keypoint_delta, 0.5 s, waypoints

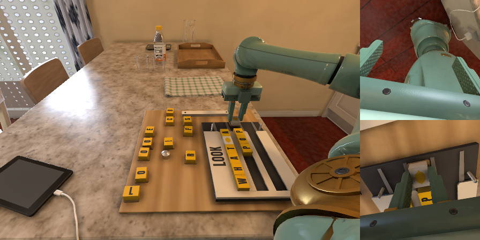R 191 348 496, -1 100 -3, 100 1 2, 26. L -295 91 -60, 0 100 0, 71 0 71, 110. Base. Head -45 36. Camera 406, 0 59 81, 100 0 0

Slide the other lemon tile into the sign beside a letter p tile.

R499512501526501498475500497 L500500500 B500500500
